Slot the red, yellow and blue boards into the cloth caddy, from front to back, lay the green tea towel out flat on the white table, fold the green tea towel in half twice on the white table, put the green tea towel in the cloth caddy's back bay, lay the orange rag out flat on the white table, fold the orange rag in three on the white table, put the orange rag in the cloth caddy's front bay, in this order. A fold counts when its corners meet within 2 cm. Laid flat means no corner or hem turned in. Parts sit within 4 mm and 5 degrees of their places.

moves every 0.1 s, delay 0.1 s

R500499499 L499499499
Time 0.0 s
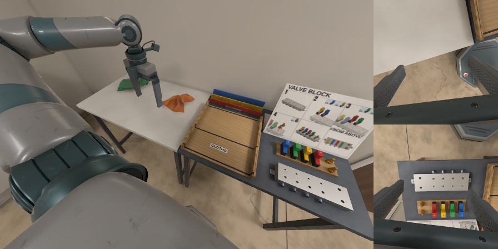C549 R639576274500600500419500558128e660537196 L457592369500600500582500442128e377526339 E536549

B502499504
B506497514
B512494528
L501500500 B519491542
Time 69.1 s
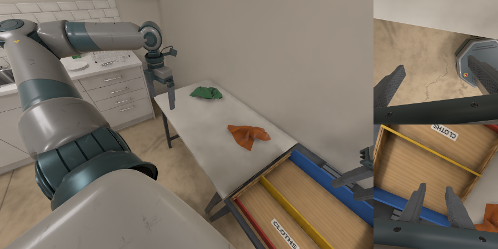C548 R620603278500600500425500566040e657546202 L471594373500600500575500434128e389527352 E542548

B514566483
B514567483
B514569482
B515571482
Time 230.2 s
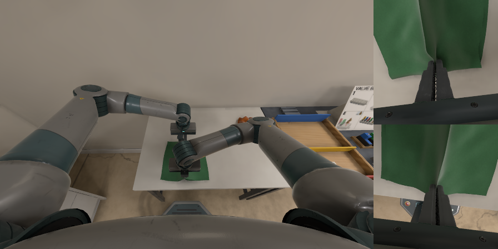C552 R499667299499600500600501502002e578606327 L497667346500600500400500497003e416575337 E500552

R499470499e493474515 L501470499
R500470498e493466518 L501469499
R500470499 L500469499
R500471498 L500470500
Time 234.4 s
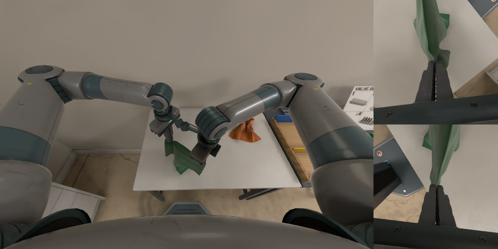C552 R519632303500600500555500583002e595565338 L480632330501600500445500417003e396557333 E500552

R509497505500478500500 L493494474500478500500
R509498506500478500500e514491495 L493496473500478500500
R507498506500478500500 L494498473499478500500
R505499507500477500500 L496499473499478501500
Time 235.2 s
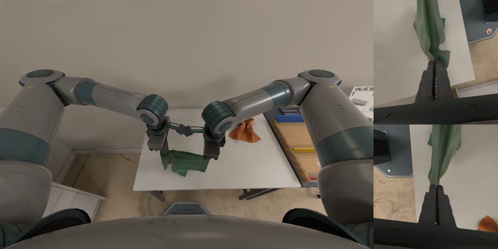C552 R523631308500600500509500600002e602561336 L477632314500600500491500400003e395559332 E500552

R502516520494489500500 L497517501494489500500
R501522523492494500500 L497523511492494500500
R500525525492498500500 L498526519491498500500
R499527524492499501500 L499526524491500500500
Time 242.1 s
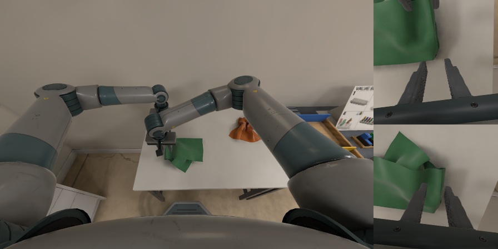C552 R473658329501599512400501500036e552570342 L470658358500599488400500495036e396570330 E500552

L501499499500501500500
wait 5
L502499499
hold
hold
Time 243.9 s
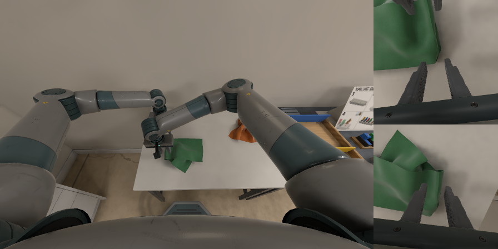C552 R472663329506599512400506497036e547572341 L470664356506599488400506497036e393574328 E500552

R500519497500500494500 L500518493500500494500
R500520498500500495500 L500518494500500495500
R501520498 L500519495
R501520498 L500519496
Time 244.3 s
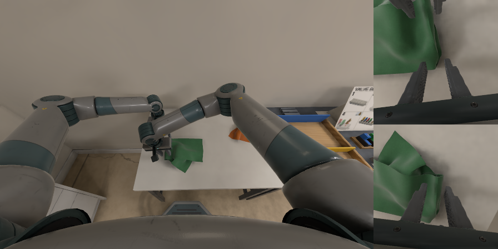C552 R472670328512599512401513497036e542575339 L470670354512598488401512497036e390578325 E500552

R502519499 L501518497
R502518499 L502516497
R503517499 L503514498
R503514498 L502513498
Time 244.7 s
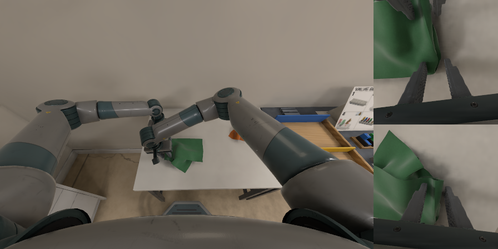C552 R472676328513598512401513497036e541579338 L470676354513598488401513497036e390582324 E500552

R502510499 L502510498
R502507499 L502507498
hold
R501502499
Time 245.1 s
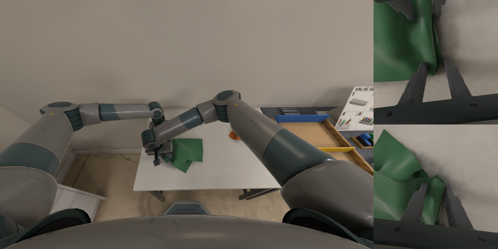C552 R472679328513598512401513497036e541582337 L470679354513598488401513497036e391584324 E500552

hold
hold
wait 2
R502500500500500500493 L502499499500500499493
R503501500 L503500499
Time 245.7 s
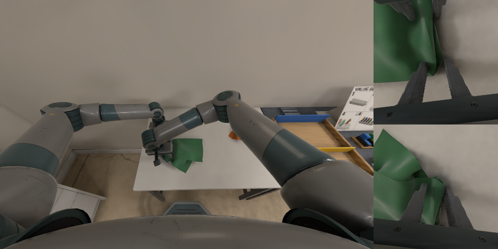C552 R472680328513598512401513497035e541582337 L470680354513598488401513497036e391584324 E500552

R503502500500500500493 L504500499500500500493
R503502500 L504500499
R503502499500500500495 L504500499500500500497
hold
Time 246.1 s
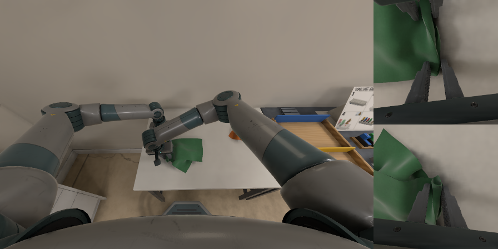C552 R473680328513598512401513497024e541582337 L471680354513598488401513497022e392585324 E500552

L502500499500500500497
hold
hold
R502502500500501500490 L501500499501500500491
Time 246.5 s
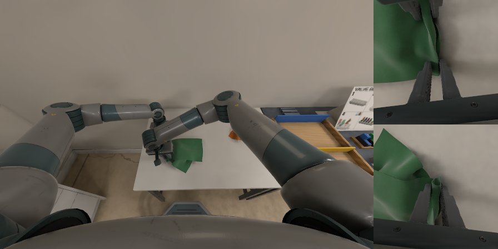C552 R473680328513598512401514497020e541582337 L471680354514598488401513497017e392585324 E500552

R502502500500501500490 L501500499501500500491
R501503500500500501493 L500501499
R501502499500500501493
R501503499501500501494
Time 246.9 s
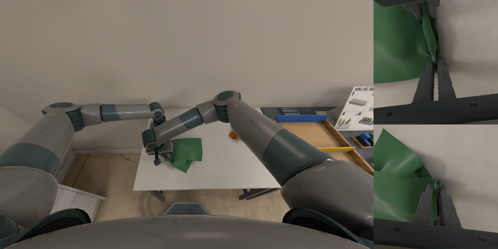C552 R473680329513598512401514498013e541582337 L471680354514598488401513497008e392585324 E500552

R501503499501500500494
R502503499500500500494
hold
hold
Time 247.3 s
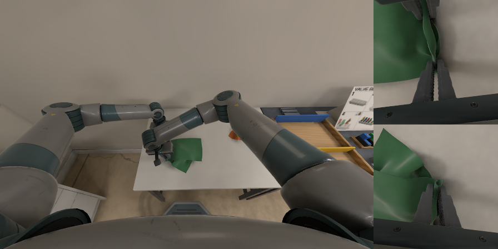C552 R473680328513598513401514497012e541582337 L471680354514598488401514497008e391585324 E500552

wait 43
R502502500 L500500499
R502500500 L501499499
R502498500 L500497499
R501496499 L500494500
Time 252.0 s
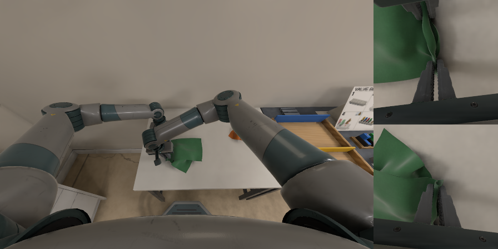C552 R473679328513598512401514497012e541582337 L471679354514598488401514497008e392585324 E500552

R502492499 L500490500
R502489499 L501487500500500500495
R502486499 L501485500
R501484499 L502484500e501490505
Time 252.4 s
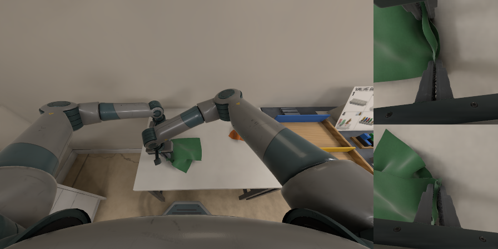C552 R473677328513598512401513497011e542581338 L471677354514598488401513497003e391583324 E500552

R500484499 L503484500
R500485499 L503485500
R500487499 L502487499
R500488499 L502489498
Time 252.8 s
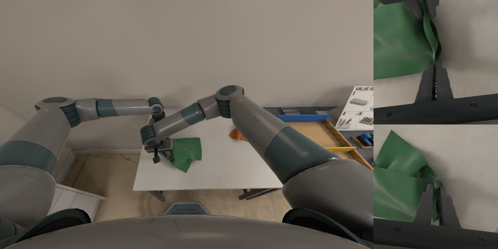C552 R473672328513598512401513497011e542577339 L472671354514598488401513497003e391580325 E500552

R500491499 L502491498
R500493499 L502492498
hold
L501497499
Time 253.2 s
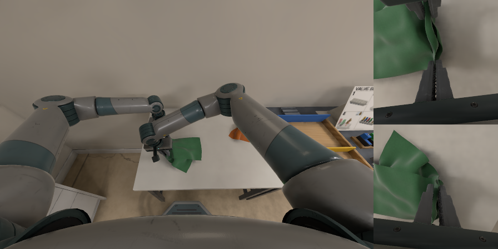C552 R473669328513598512401513497011e542575339 L472669354514598488401513497003e390578325 E500552

hold
hold
hold
hold
R501499499500500500540
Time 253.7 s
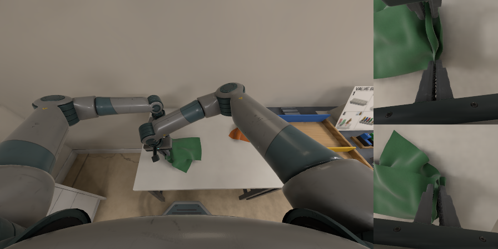C552 R473669328513598512401513497011e542575339 L472669354514598488401514497003e390578325 E500552

R501499499500500500540
R501499499500500500535
hold
hold
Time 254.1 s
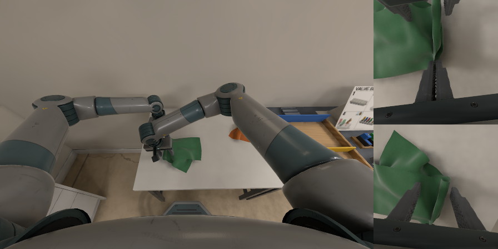C552 R473669328513598512401514497060e542575339 L472669354514598488401513497003e390578325 E500552

R501498499501500501500 L501497499500500501500
R501497498 L501495500
R502494497502500501500 L502491501500500502500
R502491496503500502500 L503487501500500502500
R502486495505500502500 L504482503500500503500
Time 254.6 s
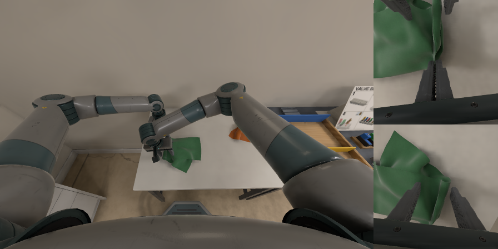C552 R473668328512598513401513497060e542575339 L472667354513599488401512497003e390577326 E500552

R502483495506500503500 L505478504500500504500
R503479495506499503500 L506473507500500504500
R505478495507499503500 L506470510500500504500
R507478497508499503500 L507467512499500504500
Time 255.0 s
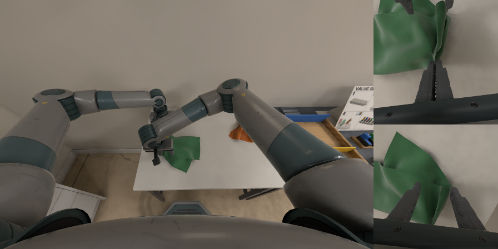C552 R474663327509598519400510498060e543572340 L474660356509599488400509497003e393574328 E500552

R508480499510499504500 L509465513500501504500
R509481501511500504500 L510465513
R510482501511500503500 L510466513500500503500e516478511
R511482502510500503500 L510466515500500503500
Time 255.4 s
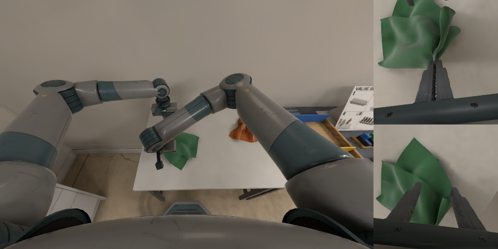C552 R476657327505595530400506498060e545568341 L476650360505599488400505498003e397568331 E500552

R511482502510500503500 L510466516
R511483502510499503500 L510466517500500503500
R510483502510499503500 L510466516
R510482503510499503500 L510465515500500503500
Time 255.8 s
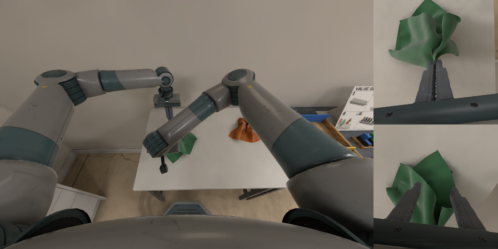C552 R479652328501592540400503498060e546564342 L479640366503599488400502497003e402561334 E500552

R510481505511500502500 L511465513
R511480506512500502500 L512464512500500502500
R512480506514500501500 L512463511
R512480508515500501500 L511462510e516478506
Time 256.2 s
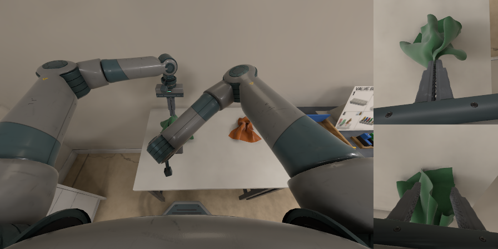C552 R482646329499586551400500498060e547561342 L482629370500599488400500498003e407555337 E500552

R512481510516500501500 L510461511
R512481511517500500500e487485499 L510462510
R512482512517500500500e482478498 L511463511
R511483513516500500500 L510466509
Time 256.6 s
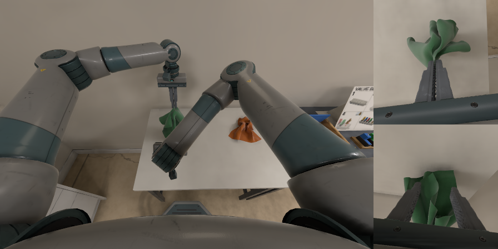C552 R485640333498576565400500497060e544558342 L485617374500599487400500497003e411548338 E500552

R510485512514500500500 L508470508
R509487510512501500500 L507476506
R507489508510501500500 L506481505
R506492505507501500500 L505487503
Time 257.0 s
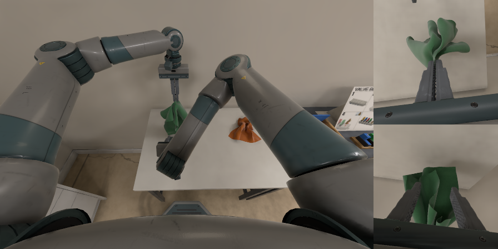C552 R488636337498566575400500497060e539553342 L487609377500599487400500497003e415544339 E500552

R504494503505500500500 L503492502
L502495500
hold
L501498499
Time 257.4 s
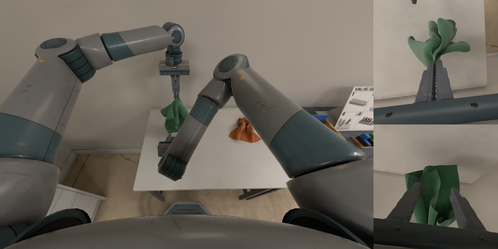C552 R489635338498561579400500498060e538553341 L488606378500599487400500498003e417542340 E500552

hold
hold
hold
hold
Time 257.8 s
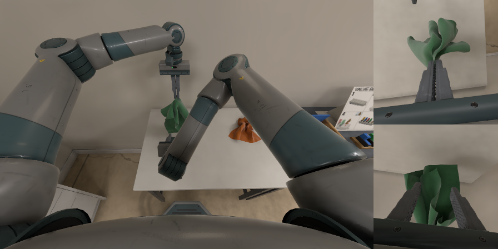C552 R489635338498561579400500498060e538553341 L488606378500599488400500497003e417542340 E500552

hold
hold
hold
hold
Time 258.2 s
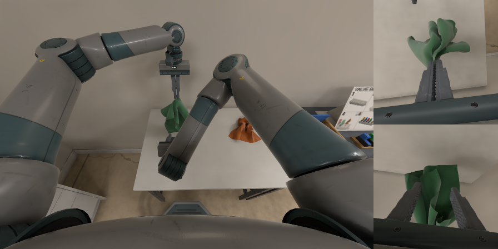C552 R489635338498561579400500498060e538553341 L488606378500599488400500497003e417542340 E500552

hold
hold
hold
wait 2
R501499499500500500485 L501499499500499500500
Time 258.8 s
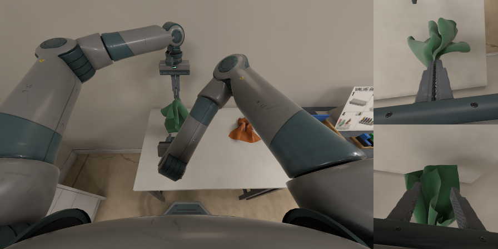C552 R489635338498561579400500498060e538553341 L488606378500599488400500497003e417542340 E500552

R502499499 L501498500500498500500
L501497500501496500500
R503500499501500500500 L501497500501493501500
R504500498 L501496500501490501500
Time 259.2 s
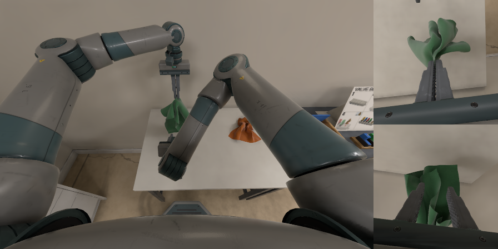C552 R490635338498561579400500498045e538553341 L488606378501599488400500495003e417542340 E500552

R505500498502500500500 L500495500501488501500
R506499497502500500500 L500493500501486501500
R506499498502500500500 L500492500502484501500
R507499498502500500500 L499491500502483500500e496493498
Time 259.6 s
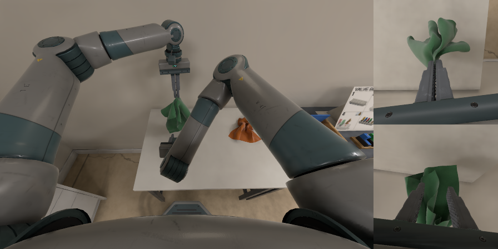C552 R491635338498560580400500498045e538554341 L488605379501599489402499482003e416541339 E500552

R507500498503500500500e499500500 L499491499502482500500
R507500497e496497499 L498491500501482500500
R507499497503500500500e493492499 L498492500501482501500
R507499497e492491498 L498492501501482501500
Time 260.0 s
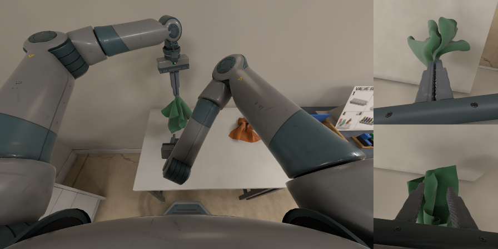C552 R493634338498558582400500497045e537553341 L487601379503600491407499463003e414538339 E500552

R507500497502500500500e491491498 L499492501502482501500
R507500497502500500500 L500492501502482501500
R507500498502500500500 L500491500502482501500
R508500498503500500500 L500491500501482501500
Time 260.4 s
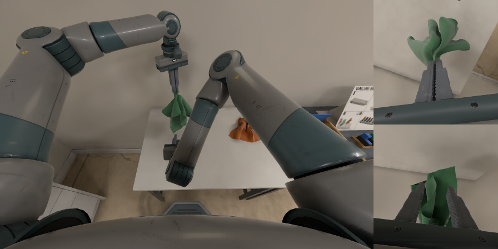C552 R495634337498556583400500497045e534550340 L487599380503600494416499445003e413536338 E500552

R507500498 L499491501501482500500
R507500498503500500500 L499491502501482500500
R507500499 L499492502501482501500
R506500500502500500500 L499492501501482501500
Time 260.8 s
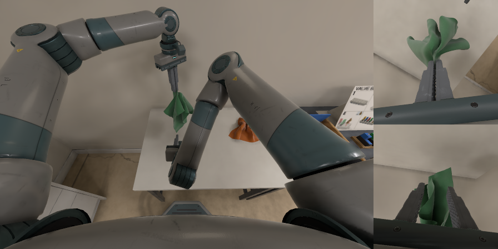C552 R497634337497554584400500497045e534551340 L486596381504600496429500430003e412534338 E500552

R506500501502500500500 L499492501501482501500
R505500501503500500500 L499492500501482501500e502492500
R505500500 L500492500501482501500
R505500500503500500500 L500492500501482502500
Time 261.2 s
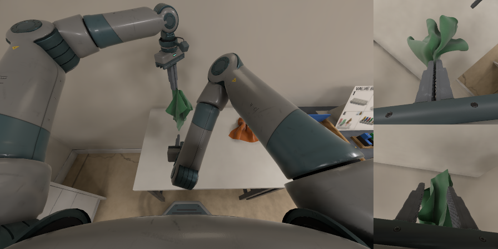C552 R498635337497551586400500497045e534553340 L486595381503600497444500417003e412532337 E500552

R506500501 L499493500501482502500
R506500501503500500500 L499493501500482501500
R506500501e498499500 L499493501500482501500
R506500500503500500500e495497499 L500493501500482501500e504494500
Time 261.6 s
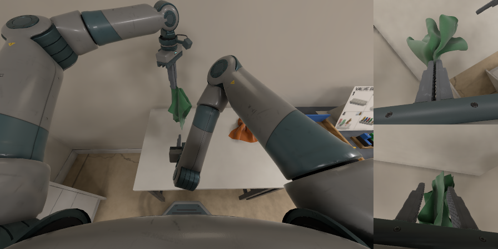C552 R500635338497549587400500497045e533554340 L485593382502600498461499408003e412530337 E500552

R506500500e493494498 L500493500501482501500
R506499500503500500500e492494498 L500491500501482501500
R505501500e492495497 L501493499501482501500
R505500501502501500500 L501493500501483501500
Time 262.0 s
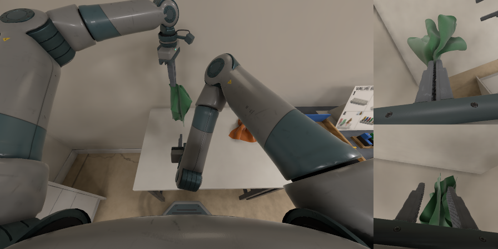C552 R502635338497547588400500497045e531552340 L485590383501600499480500402003e413527336 E500552

R505499501502501501500e495494499 L500494501500485501500
R504500500 L500496500500487501500
R504500500502500500500 L500496500500489501500
Re497497499 L500496499501492501500
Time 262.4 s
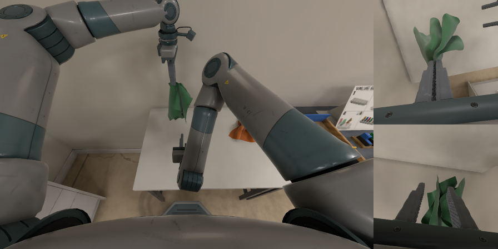C552 R503635339498545589400500498045e529551339 L485589383501600500497500400003e413525336 E500552

hold
R502499499 L500498499500497500500
hold
L501499499
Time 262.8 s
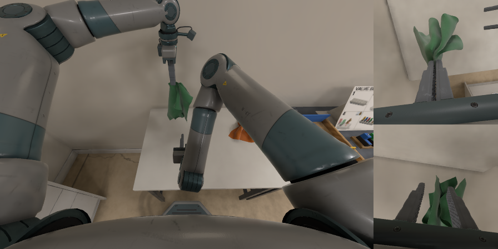C552 R503636339498544590400500497045e527552339 L484589383500600500502500400003e414525336 E500552

hold
hold
hold
hold
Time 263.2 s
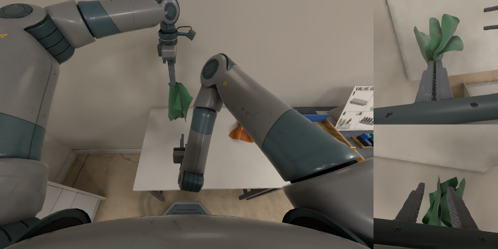C552 R503636339498544590400500497045e528552338 L484589383500600500503500400003e414525336 E500552

hold
hold
hold
hold
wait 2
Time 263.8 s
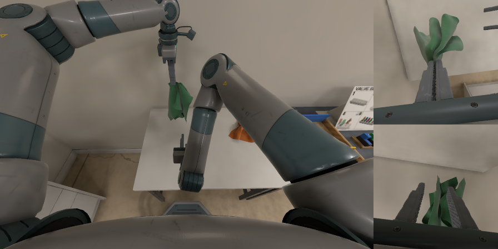C552 R503636339498544590400500497045e528552338 L484589383500600500503500400003e414525336 E500552

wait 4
R500500502500500500490
R499501505501501500500
R498502512502502500500
R497504517503503500500
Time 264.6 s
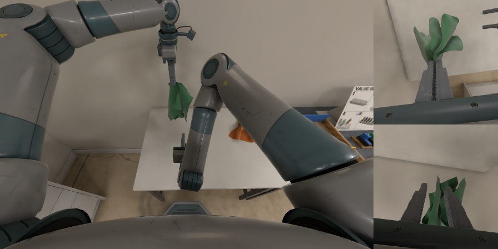C552 R503636340498544590400500498035e528551338 L484589383500600500503500400003e414525336 E500552

R496507525504505500500
R495509530504506500500
R494509532504506500500
R493509532505506500500
